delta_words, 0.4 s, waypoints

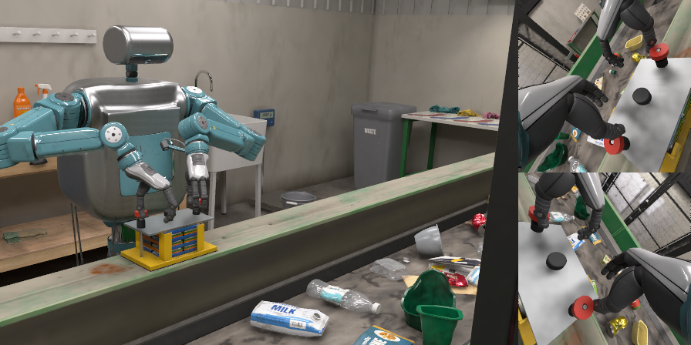R -248 454 1402, 0 100 0, 95 0 -31, 53, tips 9 14 124, 21 82 125, 4 82 125. L -158 454 1509, 0 100 0, -31 0 95, 57, tips 22 -11 124, 21 -82 125, 4 -83 125. Base. Camera 593, 1 23 97, 100 -3 0

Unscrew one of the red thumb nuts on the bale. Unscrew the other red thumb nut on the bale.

R right 2 down 1 away 25 tipaway 0 open 1t510499501i500500500m500500500 L right 23 down 1 away 14 tipaway 0 close 3t488498501 B500500500
